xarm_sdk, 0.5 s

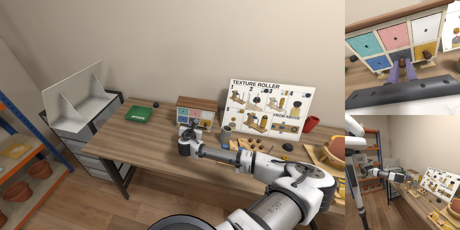R 812 -12 78, 94 -13 -31, -13 -99 0, 18. Base. Camera 253 14 616, 75 12 -65, 16 -99 0
arm.set_servo_cartesian([812.0, -11.8, 78.1, -179.6, -71.9, -8.1])
arm.set_gripper_position(137)
base.move(0.0, 0.0, 0.0)

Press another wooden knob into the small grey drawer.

arm.set_servo_cartesian([818.5, -13.0, 79.2, -179.7, -71.9, -8.1])
arm.set_gripper_position(0)
base.move(0.1, 0.1, 0.0)
